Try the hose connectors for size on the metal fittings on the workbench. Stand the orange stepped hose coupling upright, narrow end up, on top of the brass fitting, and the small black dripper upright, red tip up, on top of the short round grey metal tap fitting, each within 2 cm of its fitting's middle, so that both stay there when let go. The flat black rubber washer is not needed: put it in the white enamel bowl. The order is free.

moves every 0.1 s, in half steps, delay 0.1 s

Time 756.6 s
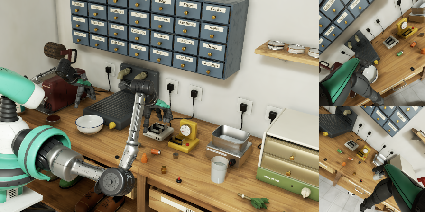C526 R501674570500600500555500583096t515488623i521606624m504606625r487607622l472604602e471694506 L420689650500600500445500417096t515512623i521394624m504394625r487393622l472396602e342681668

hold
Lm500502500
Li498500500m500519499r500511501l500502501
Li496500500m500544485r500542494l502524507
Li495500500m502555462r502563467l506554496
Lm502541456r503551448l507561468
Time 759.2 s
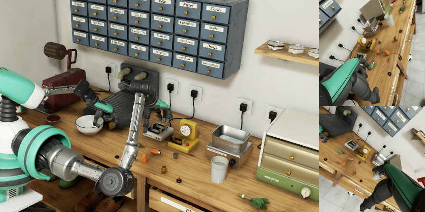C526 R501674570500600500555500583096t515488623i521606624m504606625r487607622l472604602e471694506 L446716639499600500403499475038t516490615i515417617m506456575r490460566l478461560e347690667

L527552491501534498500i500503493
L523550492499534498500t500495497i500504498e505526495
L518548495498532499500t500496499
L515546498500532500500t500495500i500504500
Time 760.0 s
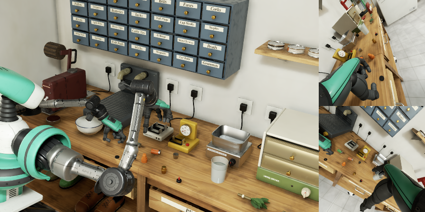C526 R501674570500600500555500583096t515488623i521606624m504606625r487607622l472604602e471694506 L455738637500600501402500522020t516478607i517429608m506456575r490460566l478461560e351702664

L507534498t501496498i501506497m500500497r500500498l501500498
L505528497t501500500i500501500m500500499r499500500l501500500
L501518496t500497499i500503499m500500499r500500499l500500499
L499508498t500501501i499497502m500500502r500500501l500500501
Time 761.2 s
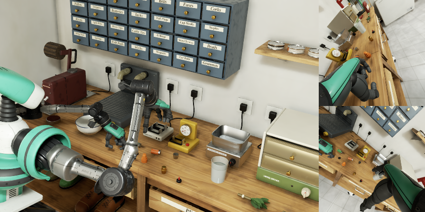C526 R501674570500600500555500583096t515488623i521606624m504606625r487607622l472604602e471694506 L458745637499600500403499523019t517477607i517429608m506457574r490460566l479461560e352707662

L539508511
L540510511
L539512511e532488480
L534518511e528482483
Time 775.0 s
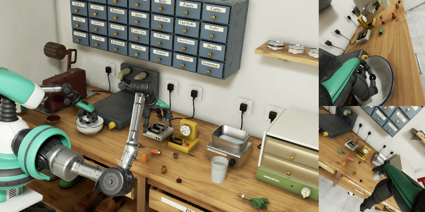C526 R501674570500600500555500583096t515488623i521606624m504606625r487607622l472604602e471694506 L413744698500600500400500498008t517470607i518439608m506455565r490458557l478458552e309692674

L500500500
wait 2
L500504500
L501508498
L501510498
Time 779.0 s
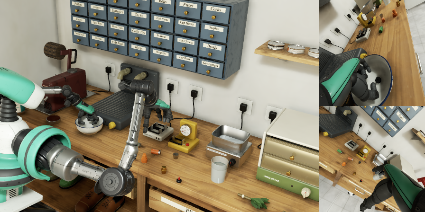C526 R501674570500600500555500583096t515488623i521606624m504606625r487607622l472604602e471694506 L413745698500600501400500495020t516478606i517429608m506457574r490460566l479461559e309692674

L497444497500496500500
L491442495500496500500
L475442485500496500500
L457440474500494500500
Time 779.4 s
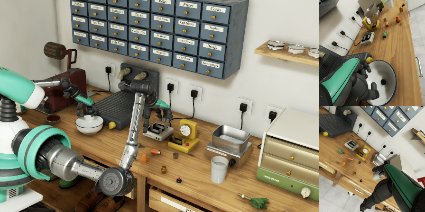C526 R501674570500600500555500583096t515488623i521606624m504606625r487607622l472604602e471694506 L413732697500600501400500493020t517478607i517429608m506457574r490460566l479461559e308687674

L445448466500494500500
L438458462498496499500
L438472462498496501500e437488481
L437484464499496502500
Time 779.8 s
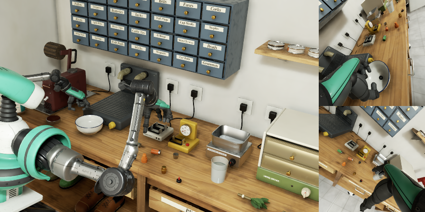C526 R501674570500600500555500583096t515488623i521606624m504606625r487607622l472604602e471694506 L402721690501600501401501489020t517478607i517429608m506457574r490460566l479461559e295683672

L437490464500496500500
L438496462498496501500
L440494461498496501500
L440496461499496502500
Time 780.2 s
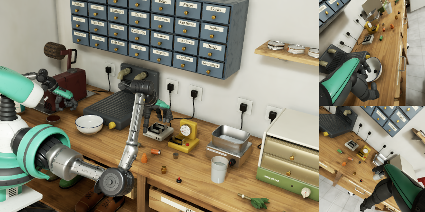C526 R501674570500600500555500584096t515488623i521606624m504606625r487607622l472604602e471694506 L388719682500600501401501485020t517478607i517429608m506457574r490460566l479461559e281683666

L444498462500496500500
L448500463498496499500
L453502466498496501500
L458500470
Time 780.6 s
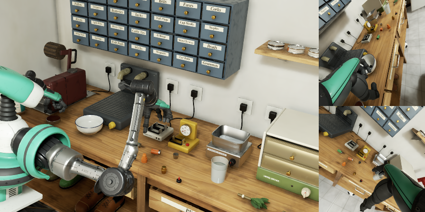C526 R501674570500600500555500583096t515488623i521606624m504606625r487607622l472604602e471694506 L376718674501600501402501482020t517478607i517429608m506457574r490460566l479461559e269685659

L466498474499498502500
L474498480
L486498490
L495498496
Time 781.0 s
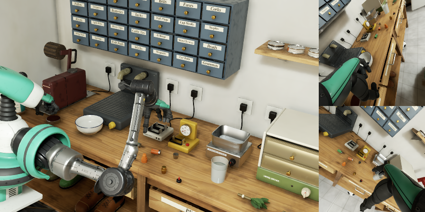C526 R501674570500600500555500583096t515488623i521606624m504606625r487607622l472604602e471694506 L368718668500600501402500480020t517478607i517429608m506457574r490460566l479461559e262686653

hold
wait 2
Rr500499500
Ri501500500m501500500r500480501l501492504
Ri502500500m502500500r501448487l503463506
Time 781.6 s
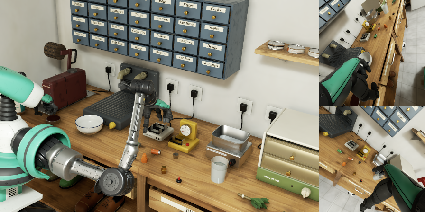C526 R501674570500600500555500583096t515488623i521606624m504606625r487606622l472604602e471694506 L367718668500600500402500480020t517478607i517429608m506457574r490460566l479461559e262686652

Ri502500500r502437457l507439486
Rr502458447l506447460
Rr502486461l505473456
Rr501499487l501496474
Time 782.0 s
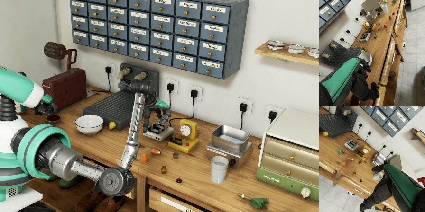C526 R501674570500600500555500583096t515488623i523605624m506606625r489540583l478543590e471694506 L367718668500600500402500480020t517478607i517429608m506457574r490460566l479461559e262686652

Rr500500498l500500491
R502502501i500499501r500500497l500501495
R509510507t500502501m500498500r500501497l500500498
R516522511i500496501m500497500l500500497
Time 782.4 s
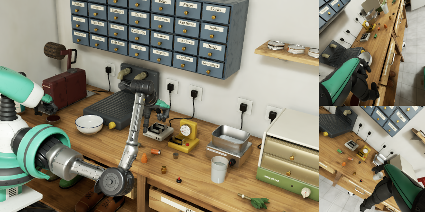C526 R501674570500600500555500583096t515488623i523606624m506606625r490540569l479539562e471694506 L367718668500600500402500480020t517478607i517429608m506457574r490460566l479461559e262686652

R525534515t500504501i500499500r500500499
R530542519t500517504i500493502m500491501r500500497l501500497
R535548522t500505501i501500499m500496500r500500499l501500500
R537552523t500503500i501499499m500496500
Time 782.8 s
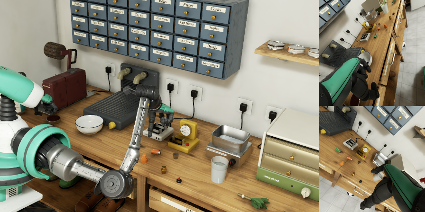C526 R506681573500600500555500584091t515494625i523598627m506602626r490540566l479539559e471698507 L367718668500600500402500480020t517478607i517429608m506457574r490460566l479461559e262686652

R537558525i501498498m500496499r500500501l500500501
R536562528t500502499i500497498
R534566528t500504499m501495500
R532568525t500505499i500494499m501493500
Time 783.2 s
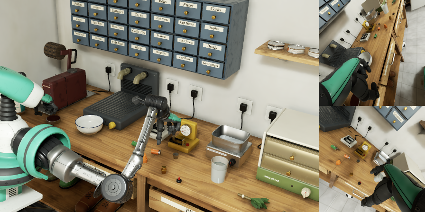C526 R514693579500600500555501584081t515498625i524592626m506595625r490540566l479539560e471703508 L367718668500600500402500480020t517478607i517429608m506457574r490460566l479461559e262686652

R531570523t500508500i500496500
R532572521i500494500m500493500
R530574519t500506500i500496500m500495500
R528574518t500506500i500494500m500493500
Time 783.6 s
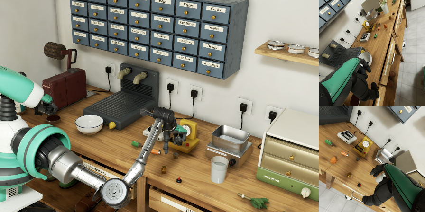C526 R521709584500600500555501584067t515506625i523587626m507588625r490540566l479539560e470710509 L367718668500600500402500480020t517478607i517429608m506457574r490460566l479461559e262686652

R525572515t500510500i500490500m500490500e490524499
R520570512i500496500m500496500r500500499l500500499
R514566508t499500500r500500501l500501500
R512564509t500502500i500497500m500497500
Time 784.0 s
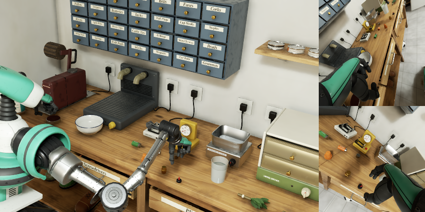C526 R527725588500600500555500584048t515515625i523578626m507579625r490540566l479539560e468715510 L367718668500600500402500480020t517478607i517429608m506457574r490460566l479461559e262686652

R509556511t500509499i500494499m500494499r499500500l500500499
R508550510t502526495i499486498m499487497r500500497l500500497
R506542508t500501500i500499500m500499500r500500499l500499500
R507532506r500500501l500500501
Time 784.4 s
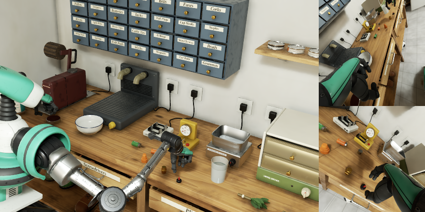C526 R529738590500600500555500584032t516525623i523572625m506573624r490540565l479539558e466720510 L367718668500600500402500480020t517478607i517429608m506457574r490460566l479461559e262686652

R503516503i501506501
R500504500
hold
hold
